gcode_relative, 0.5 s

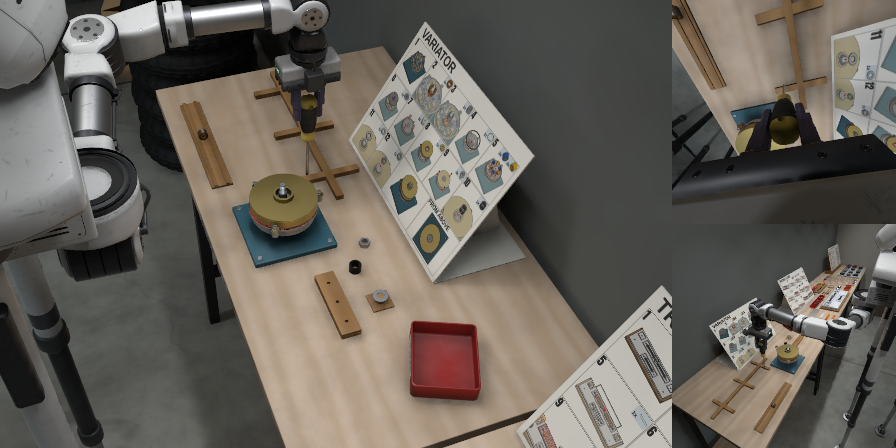R 661 336 1010, 0 1 -100, 100 0 0, 31. Base. Camera 248 -831 1982, 26 64 -72, 93 -36 3

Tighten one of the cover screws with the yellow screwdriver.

G91 G1 X-1.6 Y-3.8 Z22.4 A0.7 B0.0 C18.1 S0.0
